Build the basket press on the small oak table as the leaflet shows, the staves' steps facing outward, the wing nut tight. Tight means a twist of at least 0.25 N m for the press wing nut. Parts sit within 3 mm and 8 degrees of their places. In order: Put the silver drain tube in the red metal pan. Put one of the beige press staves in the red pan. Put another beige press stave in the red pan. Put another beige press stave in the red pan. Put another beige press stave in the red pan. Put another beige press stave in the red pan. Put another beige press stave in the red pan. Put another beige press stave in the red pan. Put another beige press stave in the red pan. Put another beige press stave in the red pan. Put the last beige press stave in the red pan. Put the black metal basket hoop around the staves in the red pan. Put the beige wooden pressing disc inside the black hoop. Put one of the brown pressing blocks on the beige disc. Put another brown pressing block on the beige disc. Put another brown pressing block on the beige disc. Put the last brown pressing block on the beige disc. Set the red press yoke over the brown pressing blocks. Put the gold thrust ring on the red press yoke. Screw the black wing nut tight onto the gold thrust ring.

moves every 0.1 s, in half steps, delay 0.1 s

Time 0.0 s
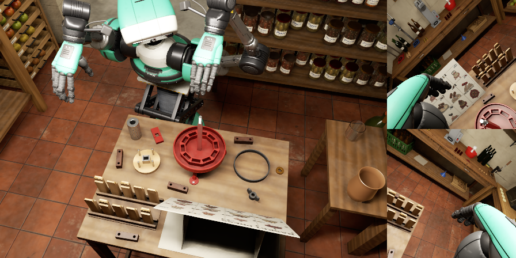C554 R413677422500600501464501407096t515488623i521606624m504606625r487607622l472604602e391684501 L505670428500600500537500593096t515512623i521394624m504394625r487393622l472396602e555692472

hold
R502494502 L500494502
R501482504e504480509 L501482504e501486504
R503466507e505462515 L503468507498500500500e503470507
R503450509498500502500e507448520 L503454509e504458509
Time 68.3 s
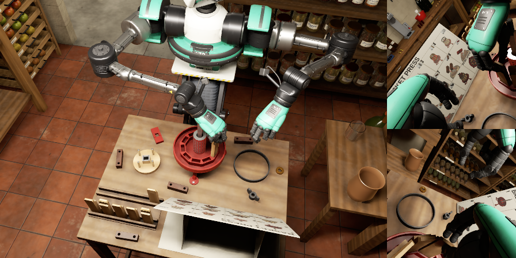C554 R520735415503600498587497450009t515535624i524559625m507558625r490543556l478542551e421688466 L556717407499600499570501572026t515473625i524433626m506433626r490460566l478461560e635687480

R434508437502548502500r500499505l501498505
R415518434502556502500r500499503e477492514
R404520434502560500500r500501505l500500502e474490518
R404520436500560500500l500500503
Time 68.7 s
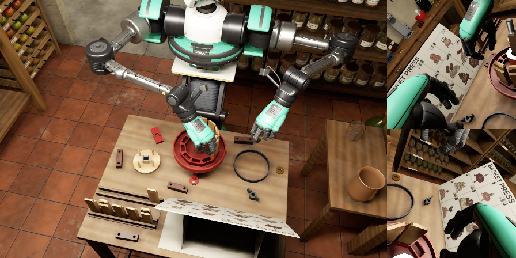C554 R507735403501600499567498426024t515527624i524567625m507567625r490541561l479539555e418686468 L556717407499600499570501572026t515473625i524433626m506433626r490460566l478461560e635687480

R404520436500560502500
R406526436502560502500r500500502l500500503
R406526434502560502500
R406526434502558502500r500499501
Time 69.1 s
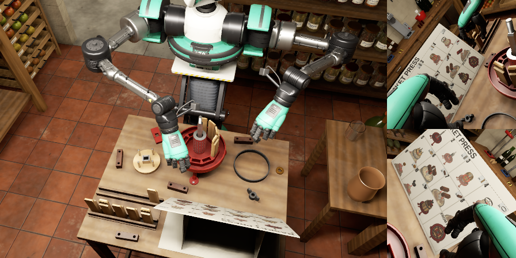C554 R487740389501600499530499405025t515527624i524567626m507567625r490541564l478539558e415686470 L556717407500600499570501572026t515473625i524433626m506433626r490460566l478461560e635687480

R408528436502554502500r500499501e514504490
R415528444500550500500e514504490
R438524458500538500500
R464522473500526502500
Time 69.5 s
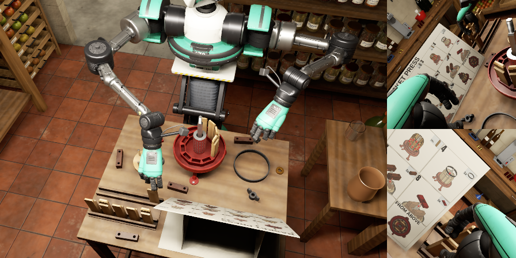C554 R468745376500600500491500400025t515527624i524567626m507567625r490540566l478539559e418688468 L556717407500600499570501572026t515473625i524433626m506433626r490460566l478461560e635687480

R484512487500512502500
hold
hold
hold
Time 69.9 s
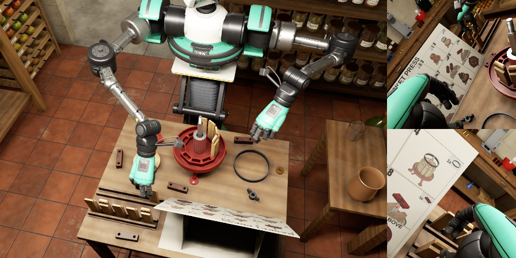C554 R463748372500600501479501402025t515527624i524567626m507567625r490540566l478539559e420689467 L556717407499600499570501572026t515473625i524433626m506433626r490460566l478461560e635687480

hold
R502514500t500503500i500497500m499497500
R502528500t500505500i500495500m499495500
R502534502t500505500i500495500m500495500
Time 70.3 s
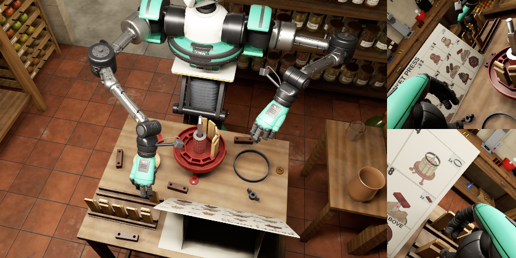C554 R463750373499600500479500402023t515528624i524565626m506566625r490540566l478539559e420690467 L556717407500600499570501572026t515473625i524433626m506433626r490460566l478461560e635687480

R502528502t500504500i500494500m500495500
R502516500t500504500i500494500m500495500
R500506500t500504500i500494500m500495500
Rt500504500i500494500m500494500
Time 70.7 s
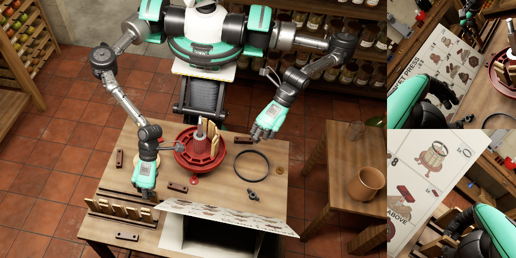C554 R464755373499600500480500402010t515533624i524558626m506560626r490540566l478539559e420692467 L556717407500600499570501572026t515473625i524433626m506433626r490460566l478461560e635687480

Rt500504500i500494500m500494500
Rt499500500i500499500m500494500
Rt500504499i499497499m500498499
Rt501510497i499495498m500497498r500500498l501500499
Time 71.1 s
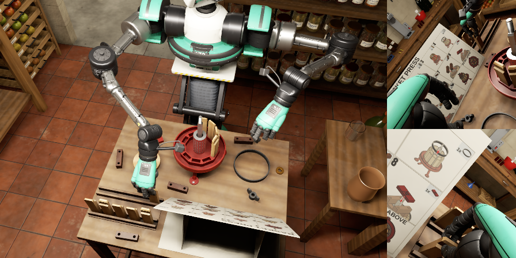C554 R464755373499600500480500402005t515534625i524555626m506554626r490540566l478539559e420692467 L556717407499600499570501572026t515473625i524433626m506433626r490460566l478461560e635687480

Rt501517494i498493497m500496496r500500497l501500497
Rt502517494i498492497m499494496
Ri498491496m499493496r500500497
R500496500i498491497m499492497r500500497l501500498
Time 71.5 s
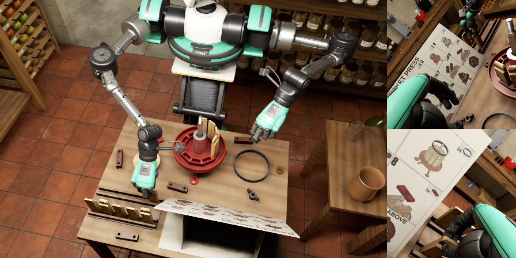C554 R464755373499600500480500402003t515536624i524554626m506555625r490540563l479539557e420692467 L556717407500600499570501572026t515473625i524433626m506433626r490460566l478461560e635687480

R500484500500502500500l501501498
R500470500r500500497l500501498
R500454500l500500498
R501446506502498500500r500501497l500500498
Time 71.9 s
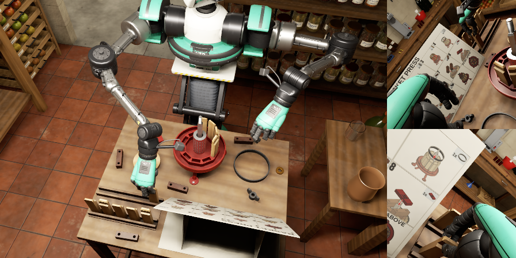C554 R464751373500600500479500402003t515536624i524554626m506554625r490540560l479540554e420691467 L556717407500600499570501572026t515473625i524433626m506433626r490460566l478461560e635687480

R515442529502492500500e484466511
R528444558500484500500
R540444584500478500500r499501498l500501499
R543446599502474500500
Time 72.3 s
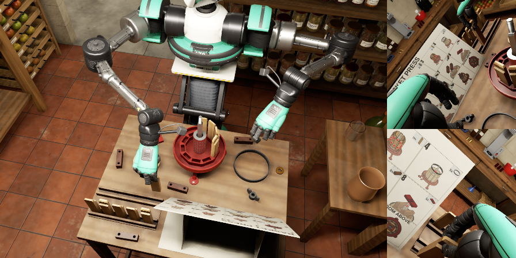C554 R467740380499600500486500401003t515536624i524554626m506555626r491541558l479540552e416685469 L556717406499600499570501572026t515473625i524433626m506433626r490460566l478461560e635687480

R548450606502472500500e459476537
R552458607502470498500r500502499l500501499e465478534
R555468610502470498500e470480533
R557476612502470498500
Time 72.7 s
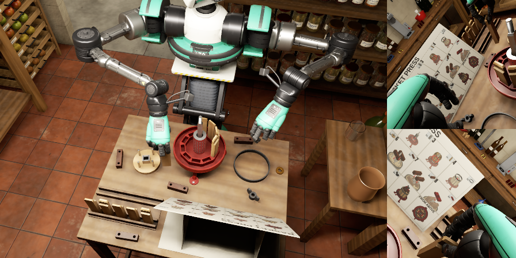C554 R477730402500600500506500400003t515536624i524554626m506555626r490543556l478541551e407681477 L556717407499600499570501572026t515473625i524433626m506433626r490460566l478461560e635687480

R556486614502470500500
R556498614502470500500
R560502604502470500500e497492506
R565506589502474498500
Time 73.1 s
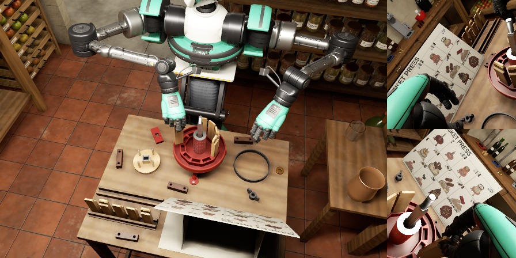C554 R489727425499600500527500404003t515536624i524554626m506555626r490543556l478542551e403679482 L556717407499600499570501572026t515473625i524433626m506433626r490460566l478461560e635687480

R556512563502480498500
R540514538502486500500
R521508516502492500500
hold
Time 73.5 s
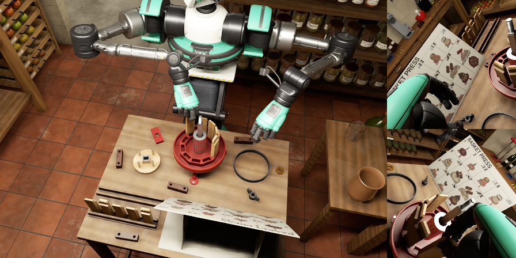C554 R499730437499600501539501408003t515536624i524554626m506555626r490543556l478542551e405679480 L556717407499600499570501572026t515473625i524433626m506433626r490460566l478461560e635687480

hold
R500500500
R500500500500500498500
R502504500498500498500
R504506501497502495500
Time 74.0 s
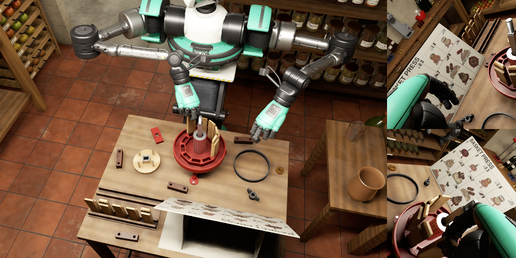C554 R499730437500600501540501408003t515536624i524554626m506555626r490543556l478542551e405679479 L556717407500600499570501572026t515473625i524433626m506433626r490460566l478461560e635687480

R504508501497502495500
R504508501497502495500
R502510500
R502510500
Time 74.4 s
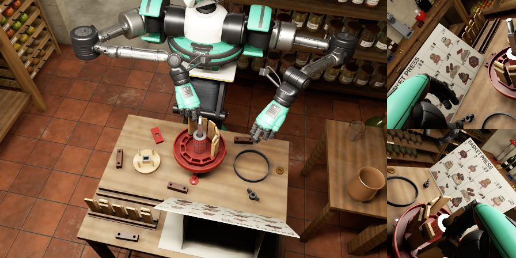C554 R500731437503600499539498408003t515536624i524554626m506555626r490543556l478542551e405681479 L556717407500600499570501572026t515473625i524433626m506433626r490460566l478461560e635687480

R500510500
R500512500
R500512500
R500510500
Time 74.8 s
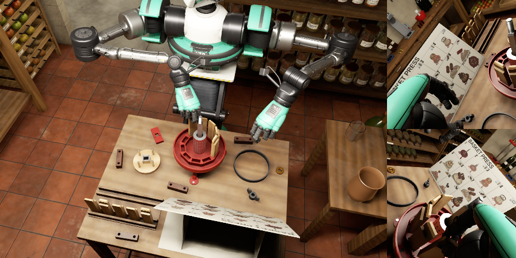C554 R500734437503600499539497408003t515536624i524554626m506555626r490543556l478542551e405682479 L556717407499600499570501572026t515473625i524433626m506433626r490460566l478461560e635687480

R500510500
R500512502
R500512502
R500510500
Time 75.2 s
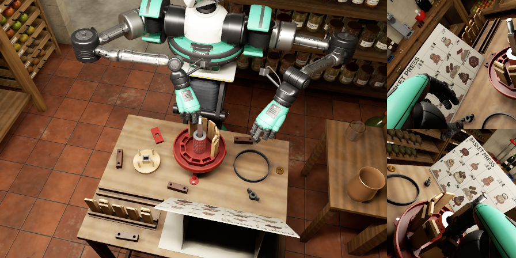C554 R500736437503600499538497408003t515536624i524554626m506555626r490543556l478542551e405683479 L556717407500600499570501572026t515473625i524433626m506433626r490460566l478461560e635687480

R500510500
R500510500
hold
R500498500
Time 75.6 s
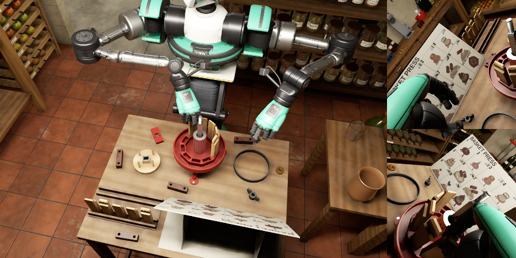C554 R500738437503600498538497408003t515536624i524554626m506554625r490543556l478542551e405684479 L556716407500600499570501572026t515473625i524433626m506433626r490460566l478461560e635687480

hold
hold
hold
hold
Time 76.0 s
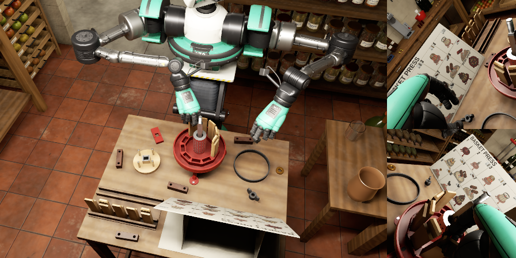C554 R500738437503600499538497408003t515536624i524554626m506555626r490543556l478542551e405684479 L556717407500600499570501572026t515473625i524433626m506433626r490460566l478461560e635687480

hold
Rt500508498i499495498m500496498
R500498502t500501500i500499500m500499500
Rt500499500i500501500m500501500
R500494500t500499500i500502500m500502500
R500482500t500499500i500503500m500503500
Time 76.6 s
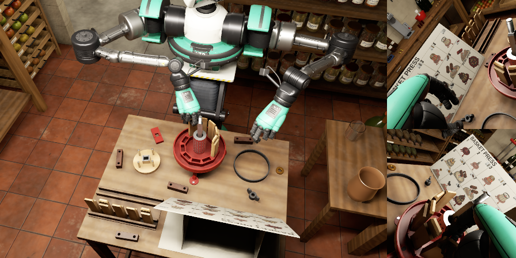C554 R500738437503600499538497408005t515534625i524555626m506555626r490543556l478542551e405684479 L556717407500600499570501572026t515473625i524433626m506433626r490460566l478461560e635687480

R494468499500502500500t500498500i500503500m500503500
R470458484500508500500t500492500i500511500m500509500r500498504l500499503
R448458464500516500500i500511500m500509500r500499503
R436478429502520502500i500508499r500498507l501498506
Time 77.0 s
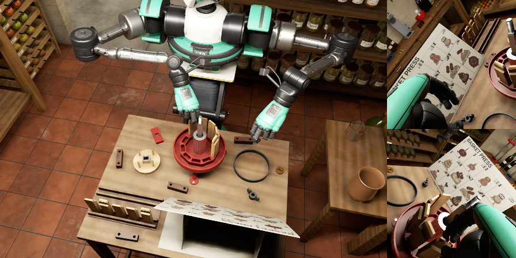C554 R498732436503600498536497407013t515532625i524559626m506560626r490543556l478542551e404682481 L556717407499600499570501572026t515473625i524433626m506433626r490460566l478461560e635687480

R437500401502522502500r500500504l500499503e498502502
R444518382502524502500m500501499r500500504l500500503e511502486
R449524377500524502500r500500502l500500502
R451524377500524502500r500500502
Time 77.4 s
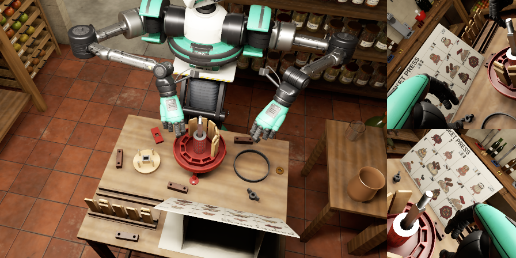C554 R485731417502600499521499402026t515526625i524567625m506567626r490541563l478540556e403682482 L556717407500600499570501572026t515473625i524433626m506433626r490460566l478461560e635687480

R449528381500526500500
R447526380500526502500r500499502l501500501e540512460
R447528380500526502500e544510461
R449528379498524502500e555514455
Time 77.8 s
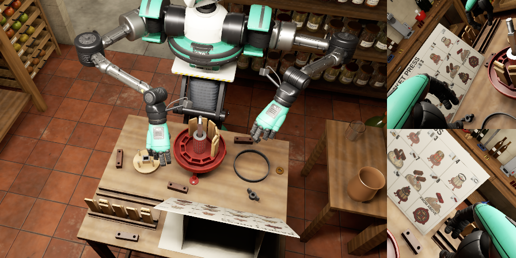C554 R475736392501600501504501400026t515526625i524567625m506567625r490541565l478540558e409685475 L556717407500600499570501572026t515473625i524433626m506433626r490460566l478461560e635687480

R451532379498524502500l500499501e565518453
R454534384498522502500e576522453
R459532393498520502500e588524451
R468528417498516502500
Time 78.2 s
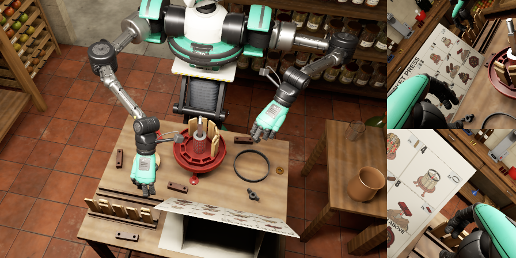C554 R464743368500600501487501401026t515526625i524567625m506567625r490540566l479539559e423688465 L556717407500600499570501572026t515473625i524433626m506433626r490460566l478461560e635687480

R479522447498512502500
R488514475
hold
hold
